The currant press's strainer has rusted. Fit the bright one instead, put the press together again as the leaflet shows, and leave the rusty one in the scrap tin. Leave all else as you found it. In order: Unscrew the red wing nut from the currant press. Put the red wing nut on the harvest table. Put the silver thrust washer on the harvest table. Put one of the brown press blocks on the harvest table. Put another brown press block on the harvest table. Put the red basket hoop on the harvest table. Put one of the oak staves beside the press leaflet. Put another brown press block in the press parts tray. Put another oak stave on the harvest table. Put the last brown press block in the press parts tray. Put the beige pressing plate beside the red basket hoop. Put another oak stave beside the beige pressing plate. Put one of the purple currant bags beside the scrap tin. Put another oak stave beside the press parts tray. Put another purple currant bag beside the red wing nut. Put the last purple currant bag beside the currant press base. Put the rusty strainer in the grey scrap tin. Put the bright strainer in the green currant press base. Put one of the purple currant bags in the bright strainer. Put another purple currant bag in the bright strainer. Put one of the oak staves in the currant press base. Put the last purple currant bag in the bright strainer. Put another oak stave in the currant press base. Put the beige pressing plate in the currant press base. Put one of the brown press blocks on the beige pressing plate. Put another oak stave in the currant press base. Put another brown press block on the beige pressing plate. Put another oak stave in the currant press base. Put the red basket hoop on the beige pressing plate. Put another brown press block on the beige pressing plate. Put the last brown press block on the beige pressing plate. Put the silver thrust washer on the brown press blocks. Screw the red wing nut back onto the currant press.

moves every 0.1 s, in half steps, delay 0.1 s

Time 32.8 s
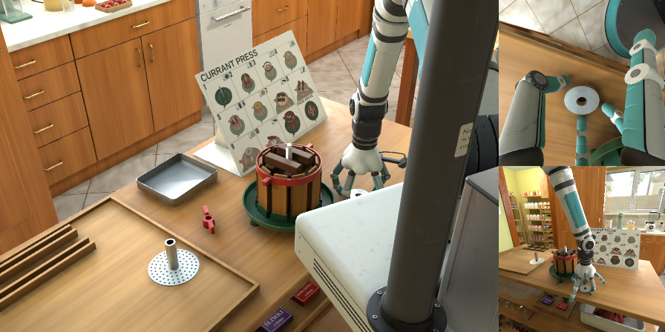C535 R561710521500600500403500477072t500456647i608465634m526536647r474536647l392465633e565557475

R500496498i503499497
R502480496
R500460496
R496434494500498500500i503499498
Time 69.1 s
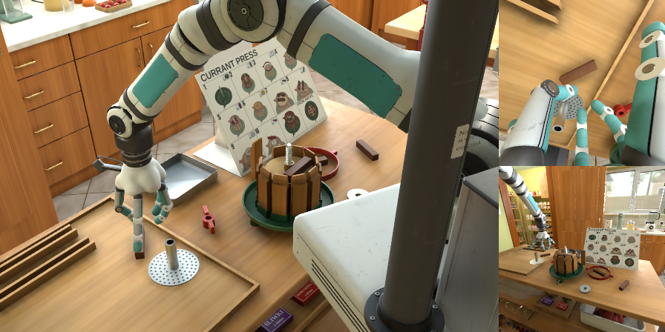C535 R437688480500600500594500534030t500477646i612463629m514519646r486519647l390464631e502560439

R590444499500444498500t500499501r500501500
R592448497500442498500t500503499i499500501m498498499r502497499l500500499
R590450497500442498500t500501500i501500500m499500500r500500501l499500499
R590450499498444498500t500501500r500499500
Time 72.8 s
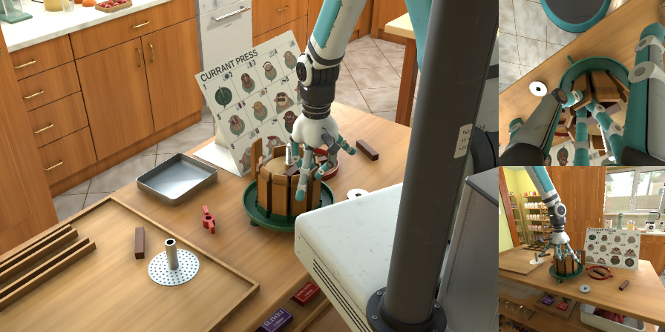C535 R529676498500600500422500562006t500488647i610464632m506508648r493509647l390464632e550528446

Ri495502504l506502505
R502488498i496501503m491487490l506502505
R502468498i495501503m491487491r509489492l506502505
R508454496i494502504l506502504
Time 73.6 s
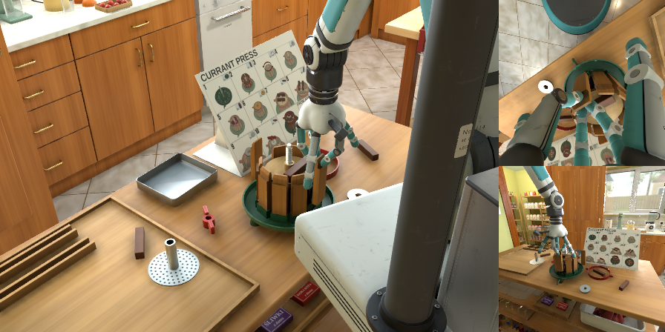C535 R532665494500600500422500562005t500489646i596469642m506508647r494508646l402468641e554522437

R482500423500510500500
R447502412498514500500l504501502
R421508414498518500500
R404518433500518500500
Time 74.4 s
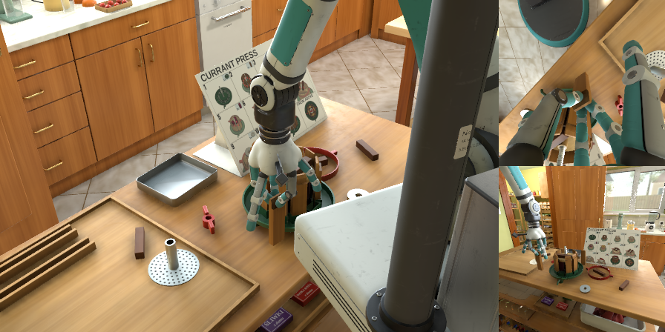C535 R502676469501600500437501578005t500489646i594469643m506508647r494508646l409470645e537525432

R482550501
R500534500t500508495m495493495r504494496
R504518500t500501500m500499500r500499500
R502506500t500499500m500501500r500501500
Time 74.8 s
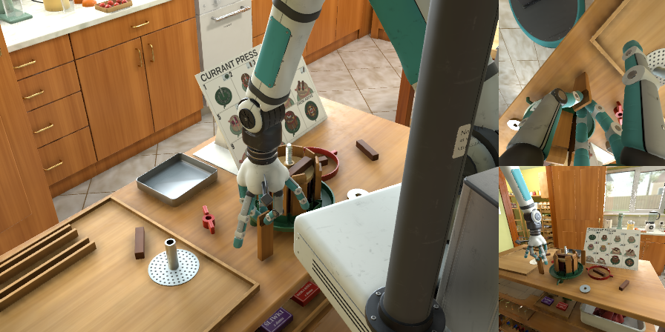C535 R500684469500600500438500578005t500489646i594469643m506508647r493508647l409470645e531530437

Rm500501500r500501500
Rt500500499m500501499r500501499
Rt500499499m501501499r499501499
Rt500495499i501500499m503503499r497503499l498499499
R504496500t500491500i510497494m505507500r496506500l488496493
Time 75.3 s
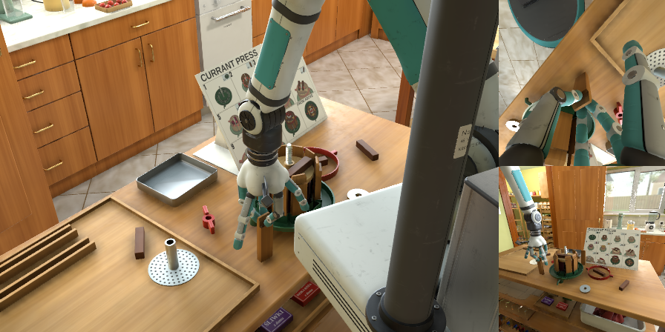C535 R500685469500600500437500578010t500487646i594469643m507510647r492510647l409470645e531530437

R504478500t500489500i511496492m506509500r494509500l484495490
R502458498t500493500i510497493l484495489
R504438498t500497500i505498496
R508426506i505498496m502502500l494498495
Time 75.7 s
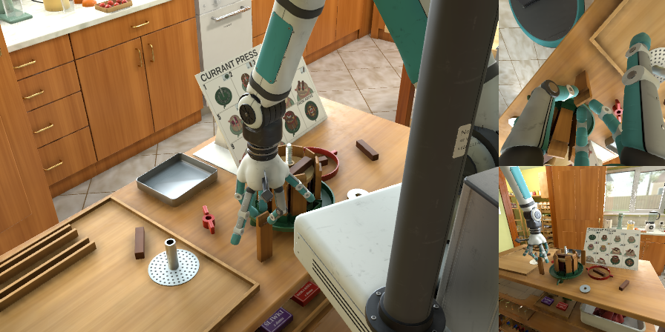C535 R500680470500600500437500578029t500476646i603466638m513518646r487518646l394466636e533527435

R521422529500494500500i504499497l496499496
R536428553498490500500t500498500i504499496m502502500r499502500
R548436573498486500500t500495500i504499496m504505500r497505500
R557444582500484500500t500491500m505508500r495507500
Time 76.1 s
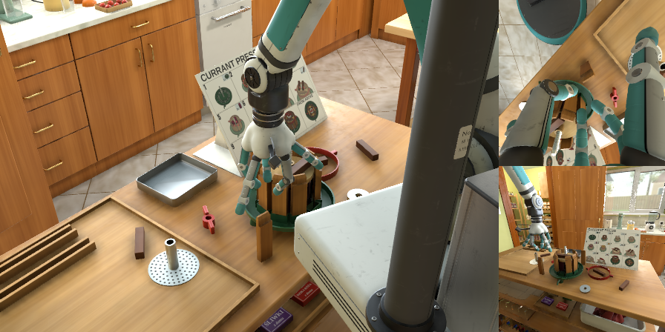C535 R504664476500600500434500575034t500475646i608465634m515520646r485520646l389464630e544520428

R561454588502484498500t500490500m506509500r493509500
R561464586502484498500t500490500m506509500r493509500
R552482576500486500500
R542502561500488500500
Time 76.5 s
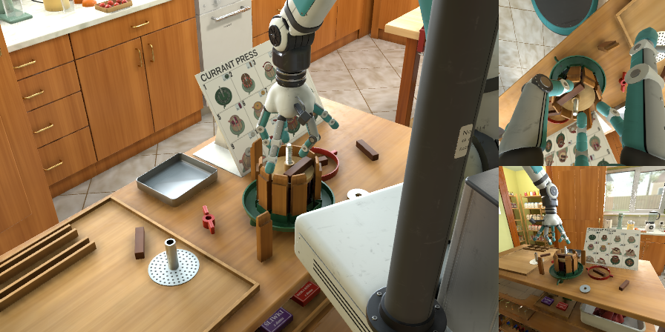C535 R517653497499600500425500566059t500462646i607465634m522530646r478530646l388464629e552520433

R525532535502492498500
R510554512
R504554500
R504542498
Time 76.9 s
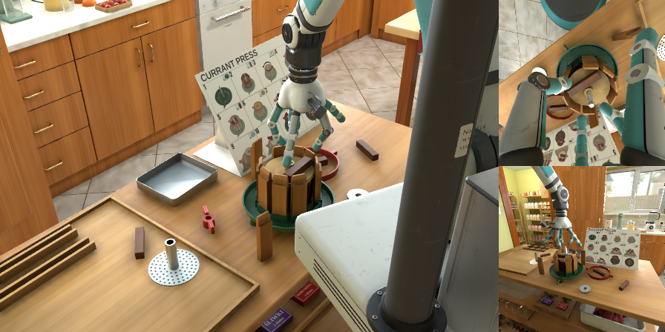C535 R522660504500600500421500562064t500460646i607465634m523532646r476532646l388464629e551524439

R504522498
hold
hold
R502498498
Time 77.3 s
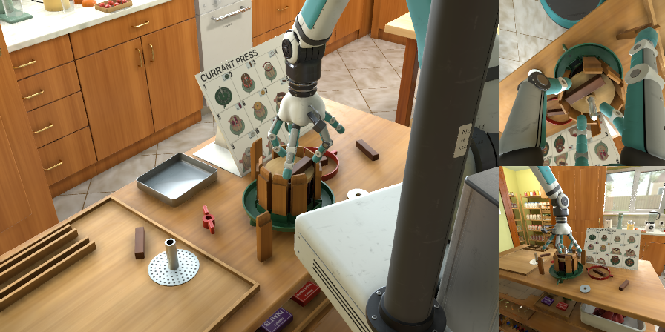C535 R522666504500600500422500562064t500460646i607465634m523532646r476532646l388464629e549526443

hold
R500510498
R500530498
R500540498500502500500t500503500i506498495m498498500r502498500
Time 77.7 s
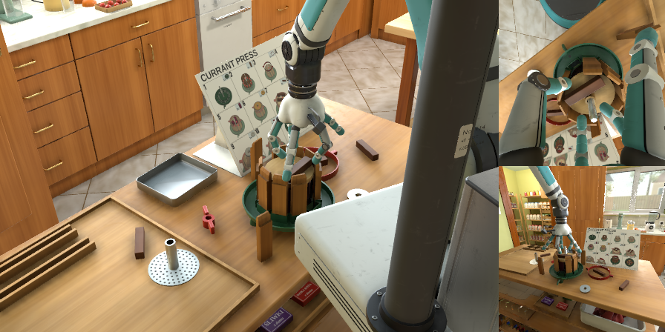C535 R522668504500600500422500562064t500460646i607465634m523532646r476532646l388464629e549526443

R500536498t500504500m498496500r502497500
R500524498t500504500m498496500r502497500
R502512498t500504500m498496500r502497500
Rt500504500m497497500r502497500
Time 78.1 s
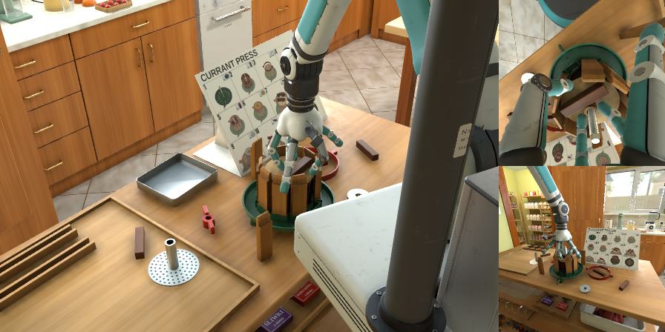C535 R521675504500600500422500563056t500464646i611464631m521529646r478530646l388464629e546530448

R504500498t500504500m497497500r502497500
R504500498t500504500m497497500r502497500
R502502498t500504500m498496500r502497500
Rt500504500m498496500r503497500
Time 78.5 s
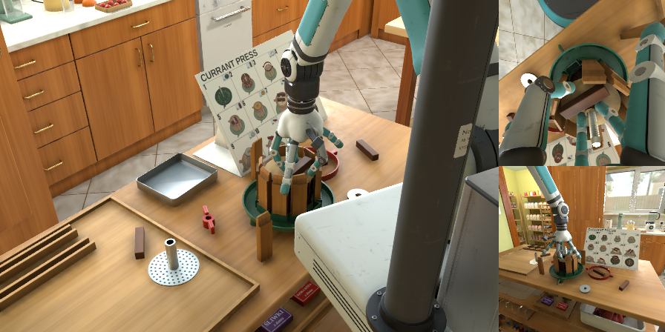C535 R521675504500600500422500563047t500470646i611464631m518525646r481526646l388464629e546531448

R502500500t500504500m498496500r503497500
R502500500t500504500m497497500r503497500
R502502498t500504500m497497500r503497500
Rt500504500m497496500r503497500
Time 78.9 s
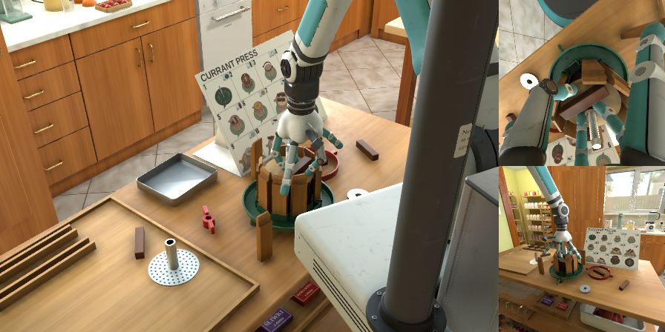C535 R521676504500600500422500563037t500475646i611464631m516521647r483522646l388464629e546531449

R504502498t500504500m497496500r503497500
Rt500504500m496496500r504496500
Rt500504501m496496500r504496500
Rt500504501m496496500r504496500
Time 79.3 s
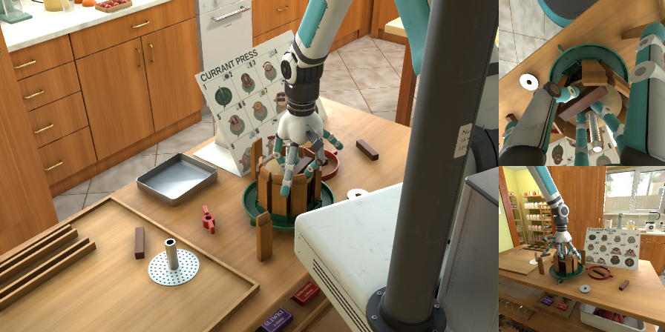C535 R522677504500600500422500563028t500480646i611464631m513517647r485519647l388464629e546531449

Rt500505500m496495499r505496499
Rm495495499r505495499
Rt500504498m497497498r503498498
Rt500508496i499500501m495495496r505495497l503501503
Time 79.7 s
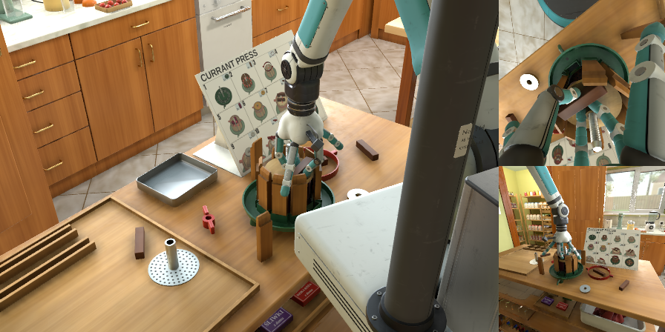C535 R522676504500600500422500563022t500482648i611464631m511514648r487516648l388464629e546531449

Rt500512493i496501504m494492494r506493495l506502505
Rt500512493i493502506m494491494l506502505
Rt500512493i493502506m494490494r505492495l506502505
R502488500i493502505r505492496l506502505
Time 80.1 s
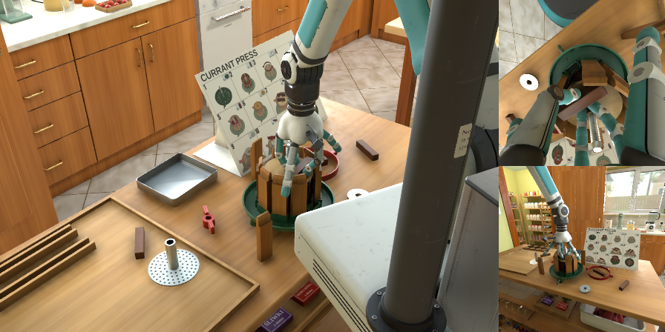C535 R522677503500600500422500563019t500484647i607465635m510514647r489516646l393465634e546531449

R502470500i495502504m495490494r504493496l506502504
R502444500t500512494l506502504
R502418498i496501502m496489494l506502504
R500408496i498501501m496489495r502493497l507502504
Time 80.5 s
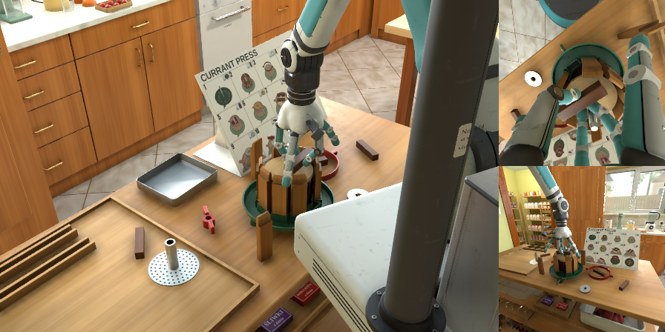C535 R521668504500600500422500563019t500484647i601467639m509514646r490515646l400468639e548528445

R498418492i499500501m497489495l507502504
R483438479498502500500i496501502l506502503
R457462455498504500500i496501502r501492497l505502503
R434484432500508500500
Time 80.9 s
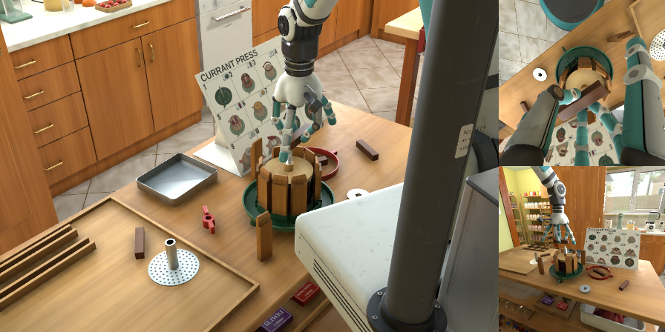C535 R518652500500600500423500564019t500484647i596468642m510514647r490515646l408470644e552521434

R421502416500510500500i497501502m497488495
R417516410500508502500i496502502
R417524410500508502500
R417532412498510502500i499501500m498488494
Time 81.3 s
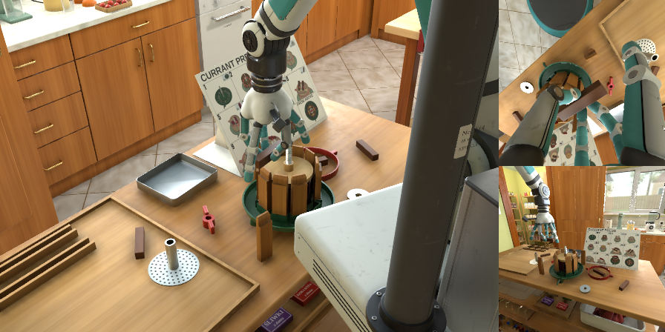C535 R500653482500600501427500569019t500483647i592470644m510514647r489515646l410471645e547519426

R419538412498510502500i498500501r500493497
R419544414498510502500
R419550416500508502500
R421556418500508502500
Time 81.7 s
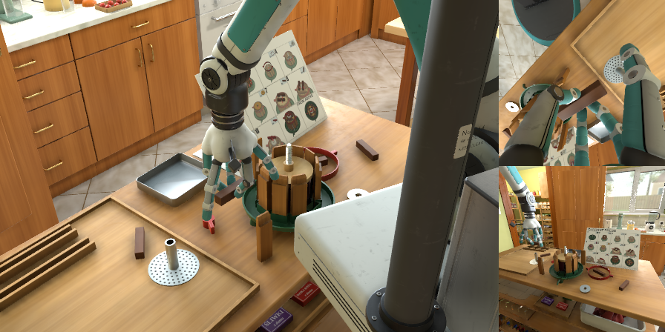C535 R480664460500600501433500574019t500483647i590470645m510513647r489515646l410471645e533523423

R425560418498508502500
R428566422498508502500m499488494r499493498
R434572428500508502500
R444576438500506502500
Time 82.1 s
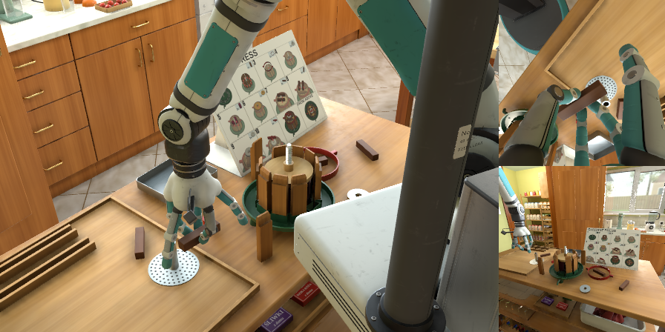C535 R465677445501600500437500578019t500483647i589471645m510513647r489515646l410471645e521529421

R456582451498504502500
R471586467498504502500
R483588480
R494578492t500513493m500488495r498493498
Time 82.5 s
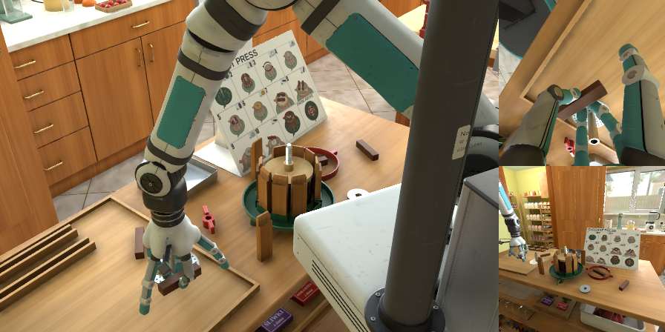C535 R456698435501600500440501580019t500483647i589471645m510513647r489515646l410471645e502546420

R500560498
R504538500t500507496m499494497r499496499
R504518500t500501500m500499500r500499500
R502506500t500499500m500501500r500501500
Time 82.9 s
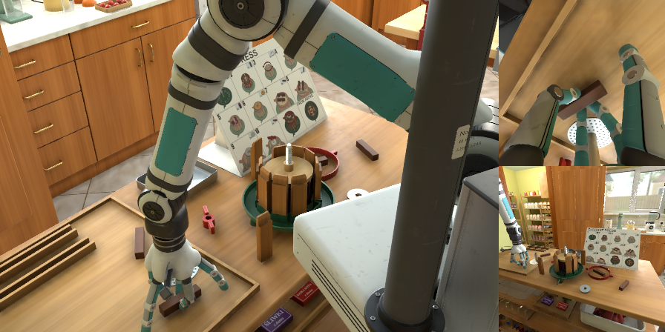C535 R456707435500600500440500580020t500482647i589471645m510514647r489515647l410471645e498553421

Rm501500500
Rt500500499m501500499r499501499
Rt500499500m501501500r498501500
Rt500496500m503504500r497504500
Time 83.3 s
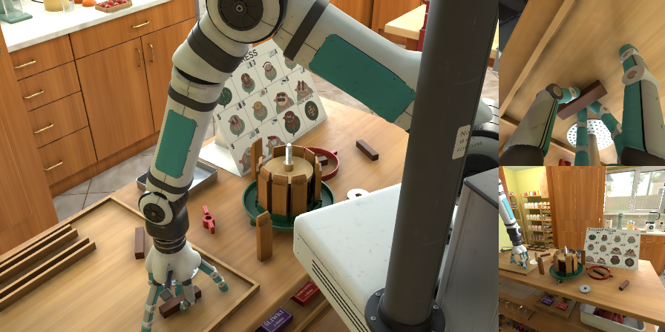C535 R455708435500600500440500580022t500481647i589471645m511515647r489516646l410471645e498553421

Rt500491499i511497493m505507500r495506500l489496493
R504482498i513496492r495506500l487496492
R504460500i515495490r497504501l485495490
R506434504t500499500i514496490r499501501l486495490
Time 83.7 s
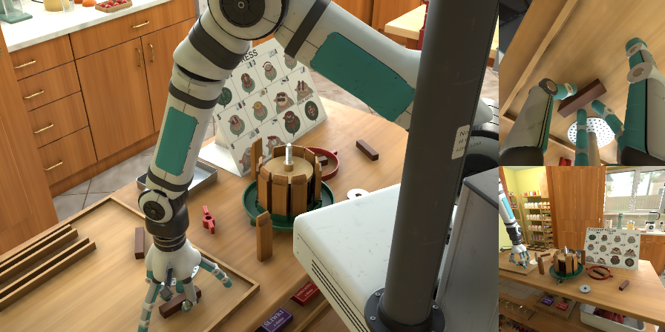C535 R456704435500600500440500580039t500472646i601467638m515521647r483522646l399467638e500550421

R510410512500496500500m501501500l490496492
R525404527500490500500i507498495l494498495
R541410547500484500500t500499500m501501500r500501500
R554418562500480500500l497499497
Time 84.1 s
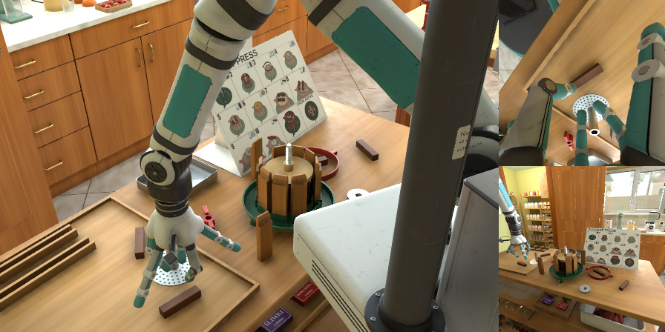C535 R459687440499600500436500577040t500472647i612464630m516522647r483522647l390464632e508539420

R562426572500476498500i501500499
R566430576500472498500i502499498
R568434576502472498500
R570440578502472498500
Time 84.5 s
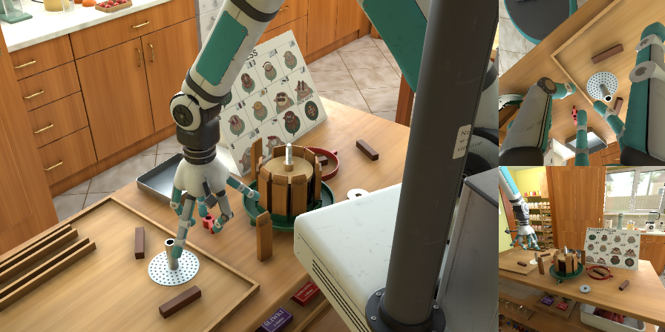C535 R473670456499600499422500563041t500471647i612464630m517523647r483523647l389464631e524528424

R570444580500470500500i500500499
R573450584500470500500
R573454586502470498500
R575460588502470498500
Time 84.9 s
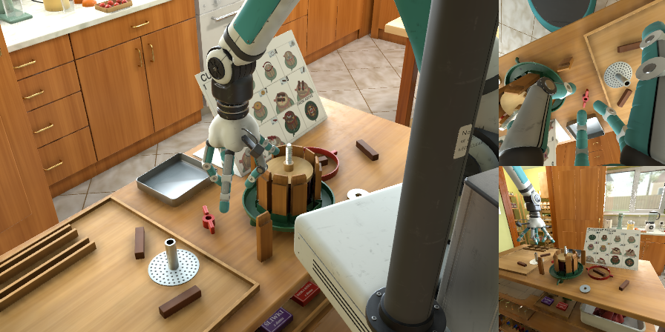C535 R488659474499600499410499544042t500471647i612464629m517523647r483523647l389464631e538522426

R577468592502470498500i500500501
R577476592500468498500
R575484590500468498500i500500501
R571496584502472500500
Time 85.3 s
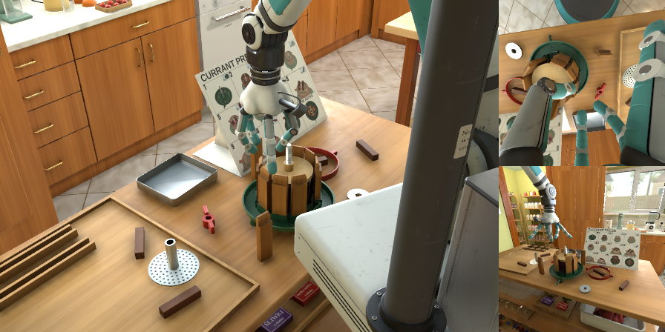C535 R504652494500600499402500521042t500471647i613463629m517523647r483523647l389464631e546521431

R562508572502476500500
R544532549502482498500i501500499
R523554523502490498500
R508558508
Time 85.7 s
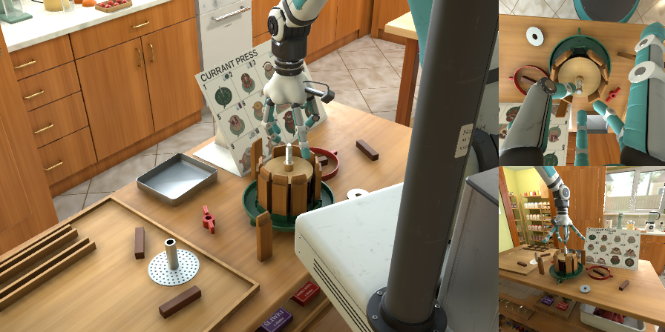C535 R515657508500600499400500505042t500471647i611464631m517523647r483523647l389464631e548524440

R504548502i502499498
R504528498
hold
hold
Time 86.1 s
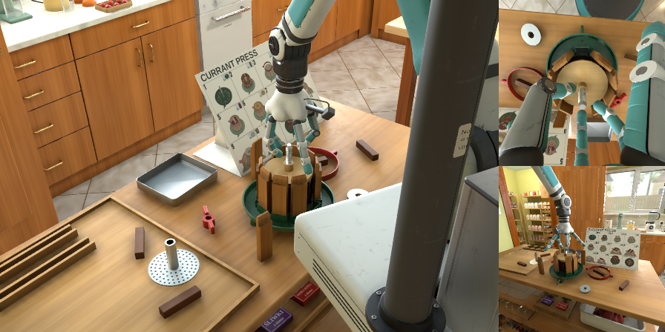C535 R516666508500600500400500504042t500471647i612463630m517523647r483523647l389464631e546529446

R502498498
hold
hold
R502520500
R502540498t500502500m499498500r502498500
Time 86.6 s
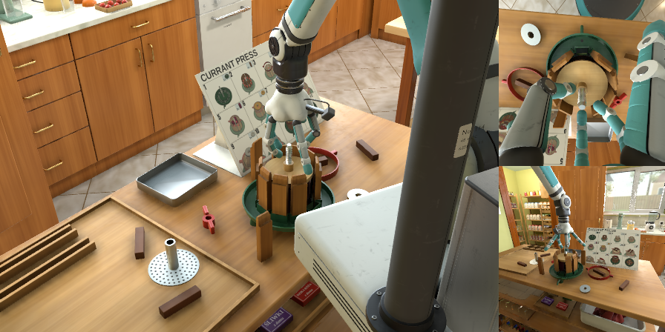C535 R516666508500600500400500504042t500471647i613463629m517523647r483523647l389464631e546529445

R502546498t500505500m497496500r503495500
R502538498t500505500m497496500r503495500
R504524498t500505500m497496500r504495500
R504508498t500505500m497496500r504495499
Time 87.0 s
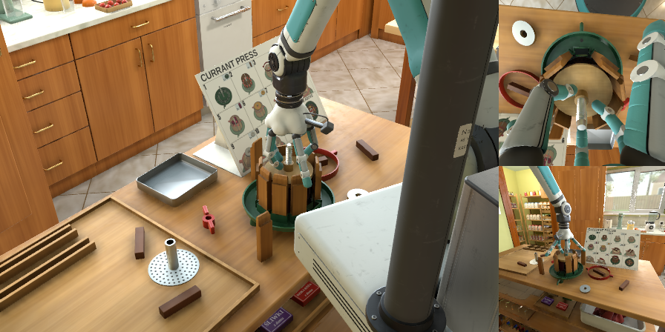C535 R515675508500600500400500504034t500475647i613463629m515520647r486520647l389464631e544533450

Rt500505500m497496500r504495499
R502500500t500505500m496495500r503495500
Rt500505500m496495500r500500499
Rt500500499m496495500
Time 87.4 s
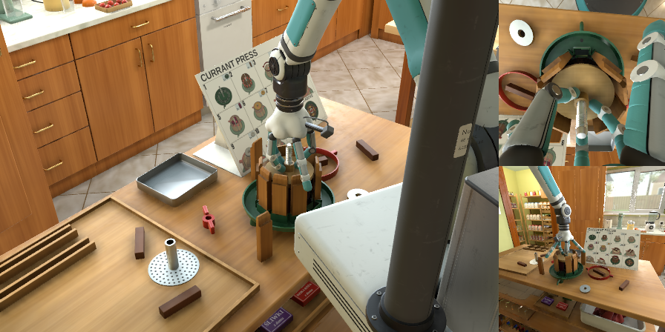C535 R516677508500600500400500504022t500481647i613463629m511515647r489515647l389464631e543534451

Rt500503498m498497498r503496498l498500498
Rt500509495i498501502m496494495r506492497l501500500
Ri494502506l505502504
R504492498t500511495i492503507m495493495r505492496l506502505
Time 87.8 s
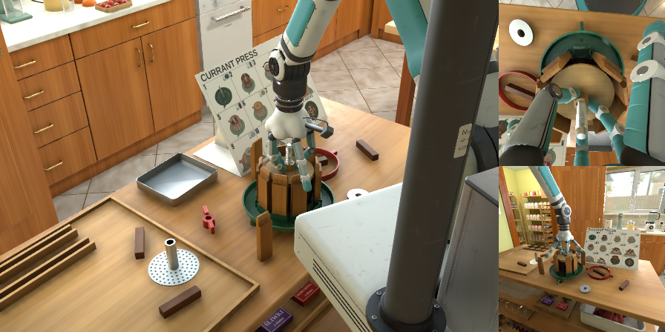C535 R515677508500600500400500504019t500482646i612464630m510513647r490514647l392465633e543534451

R504472498t500512494i493502506m494492495r506491495l505502504
R502446498i494502505r506490494l502501502
R502418498i494502505l501500501
R502400500m495491495r506489494
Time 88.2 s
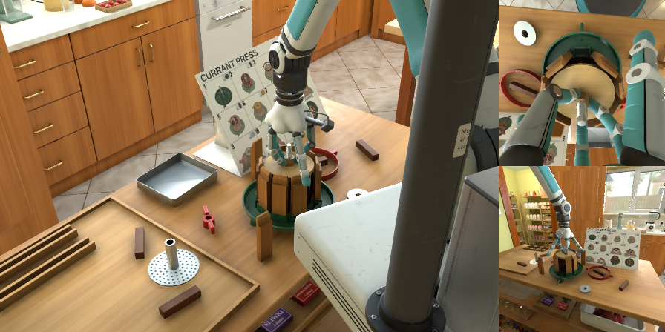C535 R515671508500600500400500504018t500483646i604466637m509513646r490514647l400467640e545531448

R506400502t500513493m494490494r507488493
R516414508500498500500t500515492m493489493r508487492
R539444525498492500500t500516491m492489493r508486491
R565476542498484500500
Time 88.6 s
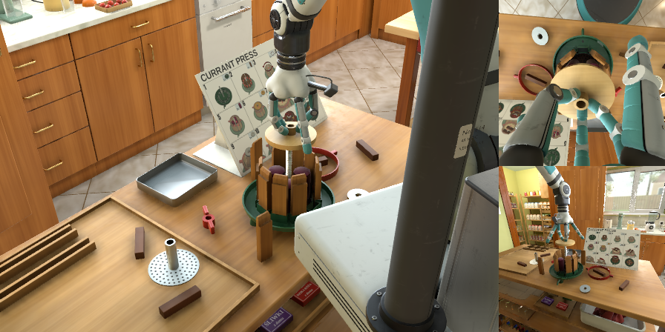C535 R517650509500600501400500504017t500483646i600467640m510512646r491514647l400467640e550523437

R588506555500480500500
R598528561500478500500
R598548561500476500500
R596566557502478500500
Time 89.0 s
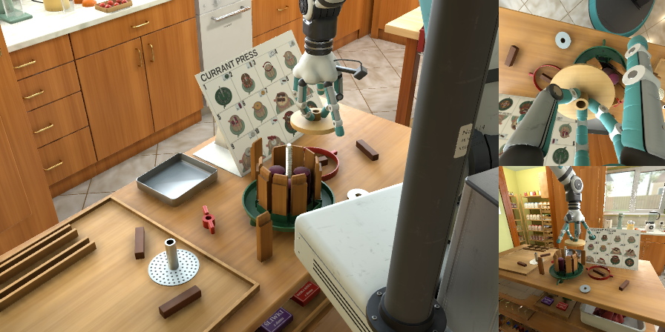C535 R534650521500600499401500489017t500483646i600468640m509512646r491514647l401467640e556525444

R588580553502480500500
R582588550502482498500
R575596548502482498500
R569600544502484500500
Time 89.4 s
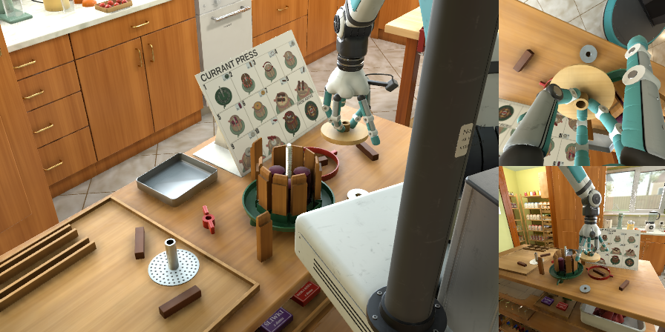C535 R553668533500600499404499474017t500483646i600468640m509512646r491514647l401467640e562536459

R561600540502486500500m494490494r507485491
R553598534502488498500
R543596527502490498500
R529588519502492500500
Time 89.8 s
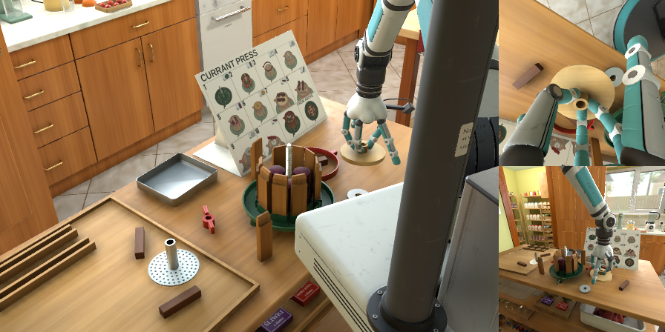C535 R567690543500600499407499463017t500483646i600468640m509512646r490514647l401467640e568553473

R514568508
R502548500t500511494m496493496r505490494l500501500
R498524498t500503499m499498499r501497499l499500500
R498508498t500499500m500501500r500501500
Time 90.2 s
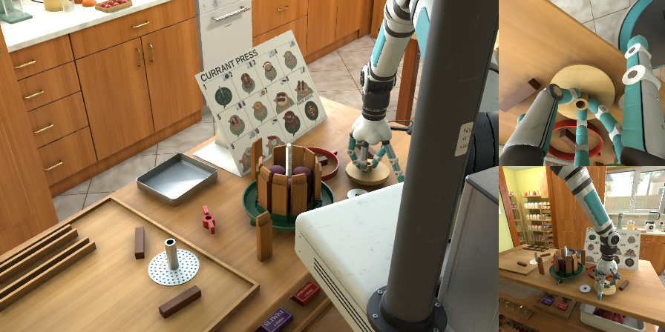C535 R571706546500600499408499460017t500482646i600468640m509512646r490514647l401468641e570566479

R500500500l499499499
Rt500500499m500501499r499500499
Rt500499500m501501500r499500500l501500501
Rt500496500m502503500r497503500
Rt500492500i505498496m505507500r495507500l495498496
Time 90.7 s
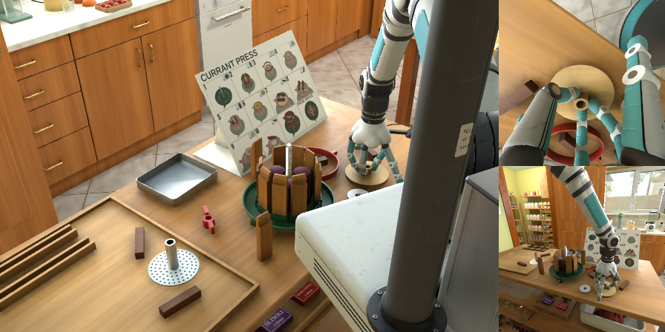C535 R571707546500600500408500460022t500480647i600468640m510514646r489515647l400467640e570567480

Rt500492500i507498495m506508500r494508500l491497493
R498498496t500495500i510497492r496505500
hold
Ri506498495l496499496
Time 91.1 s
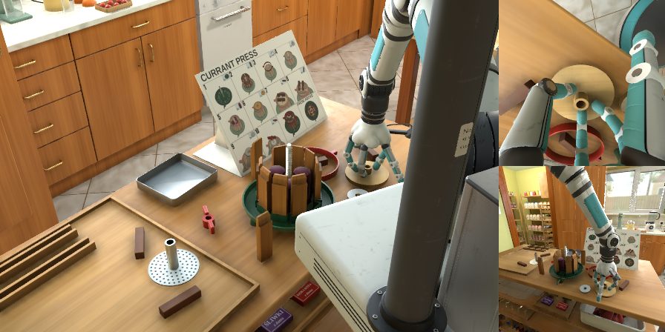C535 R571707546500600500408500460039t500472647i606465635m516521646r484522647l395465636e570566480

Rl496499496
Ri503499497
Rl494498495
R500484498
R500464498
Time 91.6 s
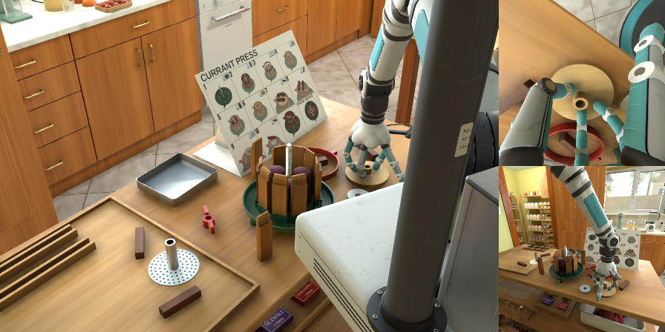C535 R571707546500600500408500460041t500472647i611464631m517523646r483523647l392465634e570566480

R494438494
R486416488500498500500t500501500r501499500
R469402479500496500500t500505500m498497500r503496500
R451402465500494500500t500505500m497496500
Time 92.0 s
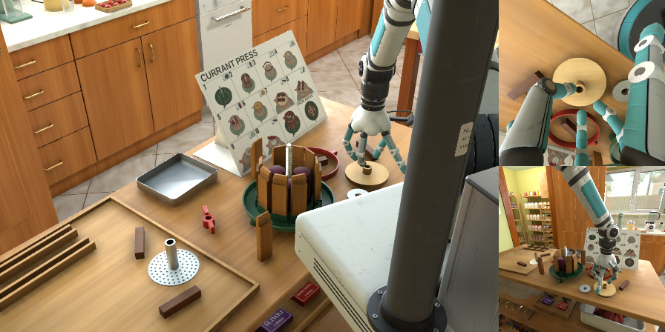C535 R569695545500600500409500459041t500472647i611464631m517523646r483523647l389464631e569557475

R434410452500492500500t500505500r503496500
R422418446498490500500t500502500r501499500
R414432441498490500500t500505498i501500499m497497498r503496498l499500499
R408448435498490500500t500501500i502499498m499499500r501498500l498500498
